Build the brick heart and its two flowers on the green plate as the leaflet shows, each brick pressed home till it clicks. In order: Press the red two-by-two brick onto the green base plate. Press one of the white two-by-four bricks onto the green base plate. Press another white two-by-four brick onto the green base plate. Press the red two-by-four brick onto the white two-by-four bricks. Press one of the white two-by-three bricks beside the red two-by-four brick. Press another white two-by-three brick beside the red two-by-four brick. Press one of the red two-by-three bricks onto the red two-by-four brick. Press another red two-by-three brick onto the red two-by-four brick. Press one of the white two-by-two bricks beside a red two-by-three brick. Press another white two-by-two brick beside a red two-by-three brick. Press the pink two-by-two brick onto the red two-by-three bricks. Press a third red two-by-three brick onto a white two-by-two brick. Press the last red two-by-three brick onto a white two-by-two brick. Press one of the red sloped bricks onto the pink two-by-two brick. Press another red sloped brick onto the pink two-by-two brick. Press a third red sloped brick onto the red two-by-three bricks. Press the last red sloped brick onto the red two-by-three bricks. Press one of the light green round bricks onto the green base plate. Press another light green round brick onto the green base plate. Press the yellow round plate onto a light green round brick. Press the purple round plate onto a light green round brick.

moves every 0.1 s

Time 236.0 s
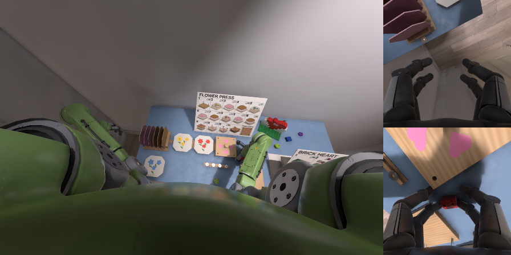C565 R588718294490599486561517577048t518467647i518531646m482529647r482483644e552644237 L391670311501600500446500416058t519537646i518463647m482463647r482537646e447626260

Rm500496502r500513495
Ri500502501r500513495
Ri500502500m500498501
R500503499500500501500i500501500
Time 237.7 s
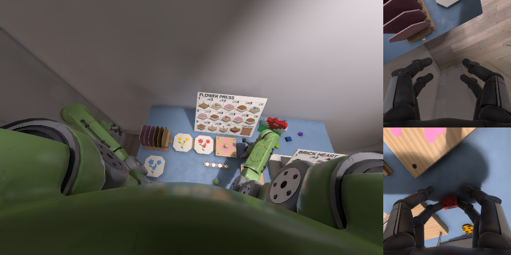C565 R597718298489598486561518577051t518467647i518535647m482529648r482485643e557644244 L392670311501600500446501416058t519537646i518463647m482463647r482537646e447626260

hold
Rm500499500r500505498
Rm500499500r500500501
Rt500499500i500501500m500501500r500499500
Rt500498500i500502500m500502500r500499500
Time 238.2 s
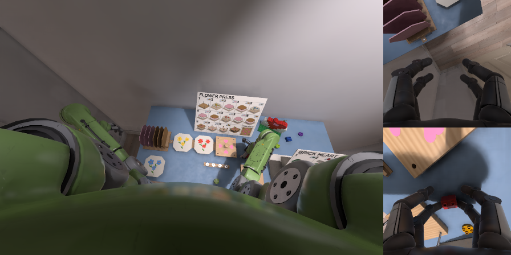C565 R597718298489598486561518577051t518467647i518534647m482528648r482482644e556644244 L391670311501600500446501416058t519537646i518463647m482463647r482537646e447626260

Rt500497500i500504500m500504500r500500499
Rt500496500i500505500m500505500r500499499
Rt500498500i500507501m500507501r500498500
Rt500501500i500508501m500508501r500498500
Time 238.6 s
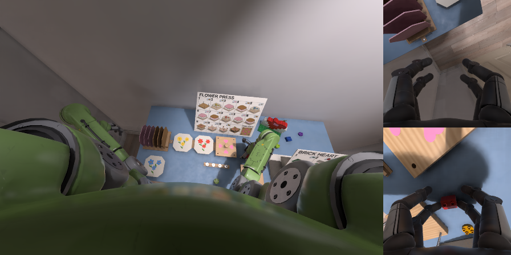C565 R597718298489598486561518577055t518463647i518535646m482529647r482481644e556644244 L391670311501600500446501416058t519537646i518463647m482463647r482537646e447626260

Rt500501500i500509501m500508501r500499500
Rm500509501
Ri500509501
Ri500509501m500508502
R501497500500500500500i500509501m500508502
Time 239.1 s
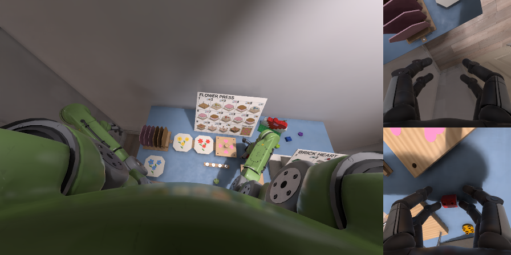C565 R597718298489598486561517577059t518464647i518540647m482534648r482480644e556644244 L392670311501600500446501416058t519537646i518463647m482463647r482537646e447626260

R502486501i500509501
R507479503503495498500i500501500m500503500r500498501
R515479504508485495500i500494499m500499498r500490502
R518485498509479494500i500491499m500497498r500488502
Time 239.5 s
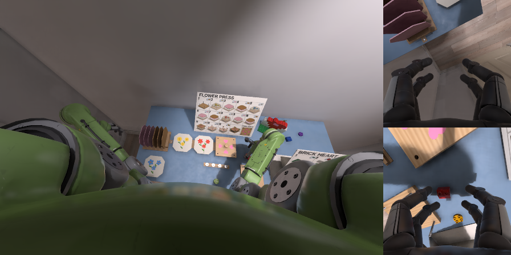C565 R602710299496600493550508586061t518464647i518542647m482538648r482474645e555644242 L391670311501600500446500416058t519537646i518463647m482463647r482537646e446626260

R515491489507478496500i500492500m500497499r500489502
R509497485504481498500i500495500m500498499
R506499485502486499500i500497500
R503500489500492500500r500498500
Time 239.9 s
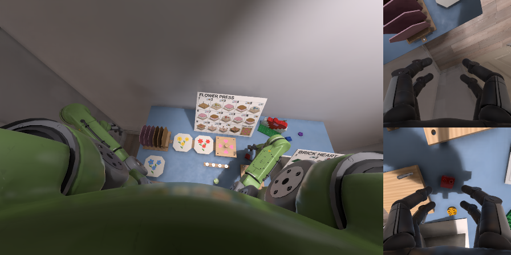C565 R605708294499600498527502596055t518464647i518536647m482535647r482466647e551644238 L391670311501600500446500416058t519537646i518463647m482463647r482537646e447626260

hold
R500500499500499500500
R500500499
hold
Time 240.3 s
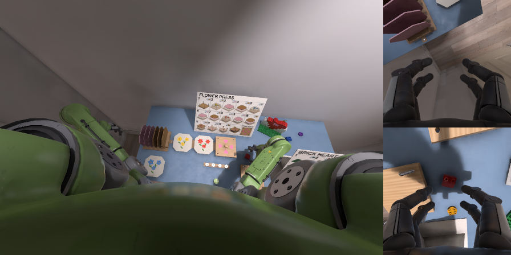C565 R605709293499600498525502597055t518464647i518535647m482535647r482465647e551643237 L391670311501600500446500416058t519537646i518463647m482463647r482537646e447626260

R499503500499508499500t500501500i500499500m500499500r500501500
R496508501499521499500t500507498i500490498m500490498r500510498
R496514501500522499500t500502500i500498500m500498500r500502500
R498518500t500505499i500493499m500493499r500507499
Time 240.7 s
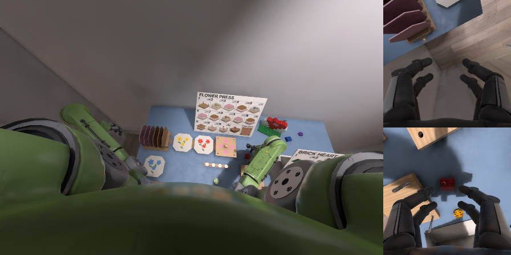C565 R604713294500600497547503588046t518468646i518530646m482531646r482470646e551644237 L391670311501600500446500416058t519537646i518463647m482463647r482537646e447626260

R500516500501503500500t500500501i500502501m500502501r500498501
R500512499
R500507499
Rt500499500
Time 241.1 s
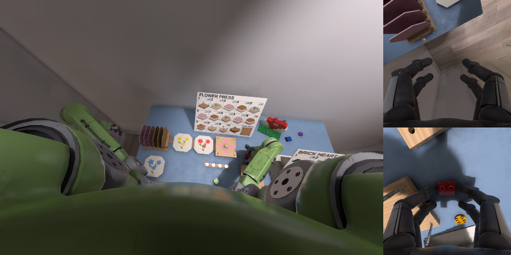C565 R604718294500600497548502588047t518469647i518531647m482532647r482469647e551644237 L391670311501600500446500416058t519537646i518463647m482463647r482537646e447626260

R500500499
R500500499
hold
Rt500506500i500494500m500494500r500506500
R501501499t500511500i500488500m500489500r500511500
R502501498t500512500i500488500m500488500r500512500
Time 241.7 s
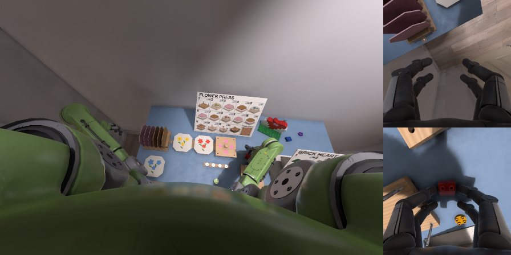C565 R604718293500600498548502588036t518474647i518526647m482527647r482474647e551644237 L391670311501600500446500416058t519537646i518463647m482463647r482537646e447626260

Rt500512500i500487500m500488500r500512500
Rt500501499i500497499m500498499r500502499
R500500500t500504498i500492497m500496498r500504498
R500494500t500508496i500486494m500493496r500507496
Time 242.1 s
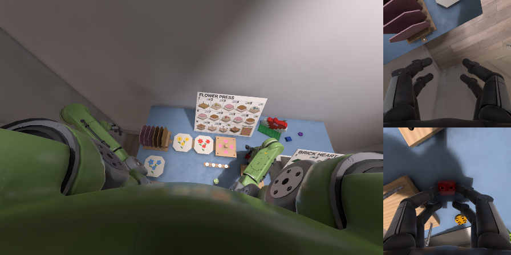C565 R605718293500600498548502588028t518478647i518522647m482518646r482482646e551644237 L391670311501600500446500416058t519537646i518463647m482463647r482537646e447626260

R500482500m500492497r500508497
R500477499499498500500t500511496i500485495m500492497r500508497
R500480500499493500500m500495499r500505499
R501483504500486500500
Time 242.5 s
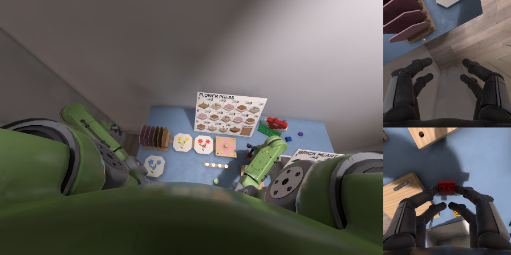C565 R605710294500600497544502590026t518478646i518521646m482509642r482492642e550644237 L391670311501600500446500416058t519537646i518463647m482463647r482537646e447626260

R504483509500479500500t500511497m500499500r500501500
R505485513500473501500
R507487518500469501500
R507488521500468500500
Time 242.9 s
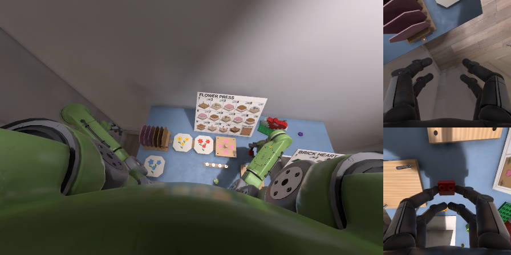C565 R606704300501600498506502600026t518478647i518521647m482508642r482492642e554643241 L391670311501600500446500416058t519537646i518463647m482463647r482537646e447626260

R507489522500467500500
R507490522500467500500
R507492522500468500500
R508493523500468500500
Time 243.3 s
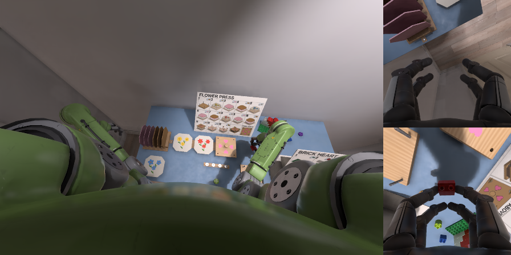C565 R608700309502600498464503593026t518478647i518521647m482508642r482492642e560642249 L391670311501600500446500416058t519537646i518463647m482463647r482537646e447626260

R508494524500467500500
R507495524501467500500
R507497524501467500500
R507498522500469500500
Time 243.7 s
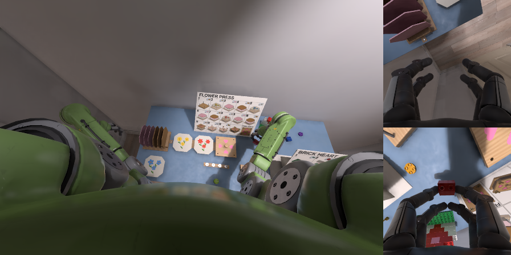C565 R611698321503600499420502559026t518478647i518521647m482508642r482492642e566639257 L391670311501600500446500416058t519537646i518463647m482463647r482537646e447626260

R506497521500471500500
R504497518501475500500
R503498514501481500500
R503498508501488500500
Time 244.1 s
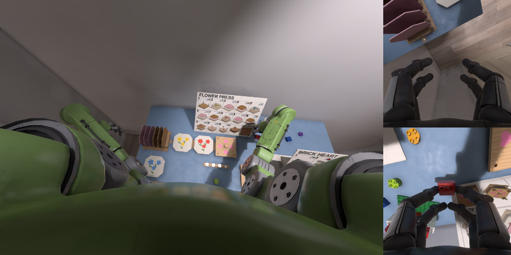C565 R613697328502600500403502525026t518478647i518521647m482508642r482492642e570637264 L391670311501600500446500416058t519537646i518463647m482463647r482537646e447626260

R501499503500495500500
hold
hold
R500499498501500500500
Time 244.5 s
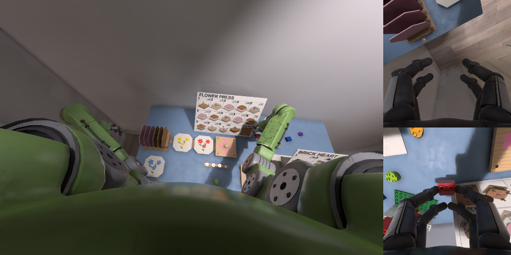C565 R613697330502600500402502521026t518478647i518521647m482508642r482492642e571637265 L391670311501600500446500416058t519537646i518463647m482463647r482537646e447626260

hold
hold
B501496500
B506485500
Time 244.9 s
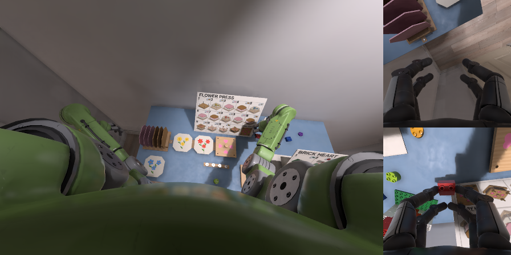C565 R613697329502600501402502521026t518478647i518521647m482508642r482492642e571637265 L392670311501600500446501416058t519537646i518463647m482463647r482537646e447626260

B511471500
B515461500
B516458500
R505503501 B514464500
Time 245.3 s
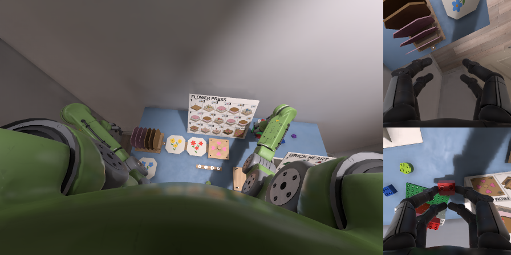C565 R614697329502600501402502521026t518478647i518521647m482508642r482492642e572637265 L392669311501600500446501416058t519537646i518463647m482463647r482537646e448626260

B509477500
hold
R489492496500500498500
hold
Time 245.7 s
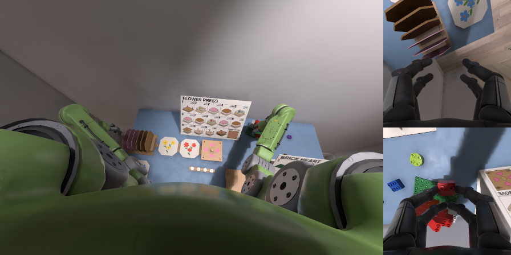C565 R611697329502600501402502521026t518478647i518521647m482508642r482492642e567637263 L389669310501600500446500416058t519537646i518463647m482463647r482537646e443626259

hold
hold
hold
hold
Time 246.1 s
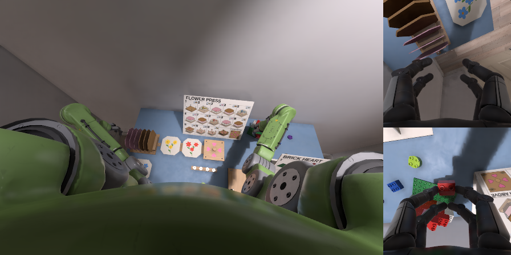C565 R614697329503600501402503521026t518478647i518521647m482508642r482492642e571637265 L392670311501600500446500416058t519537646i518463647m482463647r482537646e447626260

hold
hold
hold
R498492500500494500500
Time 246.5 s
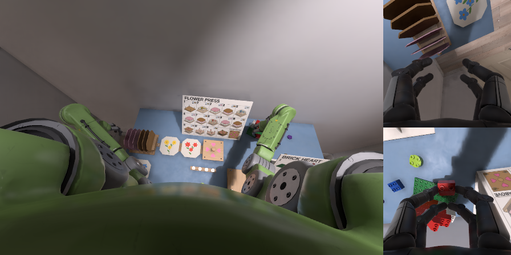C565 R613697329503600501402502521026t518478647i518521647m482508642r482492642e570637265 L391670311501600500446500416058t519537646i518463647m482463647r482537646e447626260

R500487502500487500500
R502483508500480500500
R502481513500475500500
R502482518500472500500
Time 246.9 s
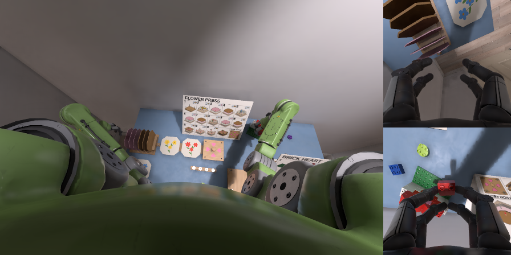C565 R613690332503600501400503493026t518478647i518521647m482508642r482492642e572634268 L391670311501600500446500416058t519537646i518463647m482463647r482537646e446626260

R501484521500470500500
R501487524500469500500
R501491526500470500500
R501495526500471500500
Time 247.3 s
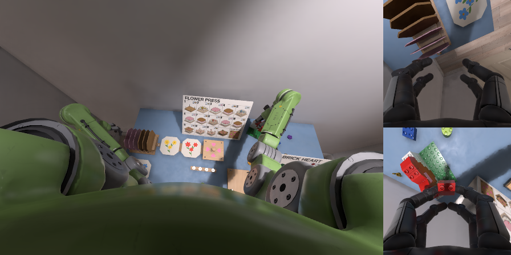C565 R614685341502600502411502454026t518478647i518521647m482508642r482492642e576629277 L391670311501600500446500416058t519537646i518463647m482463647r482537646e447626260

R500499524500473500500
R501502519501478500500
R501505513501482500500
R500506508501485500500
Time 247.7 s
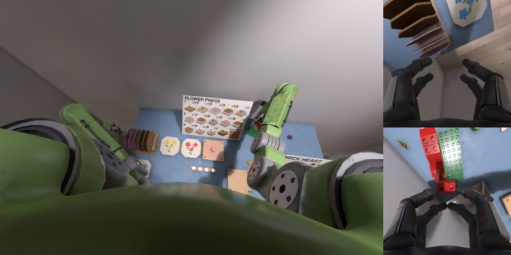C565 R614686351500600502437502422026t518478647i518521647m482508642r482492642e578624284 L391670311501600500446500416058t519537646i518463647m482463647r482537646e446626259

R500507505501489500500i500486496
R500508502501493500500
R500510500501495500500
R501513499
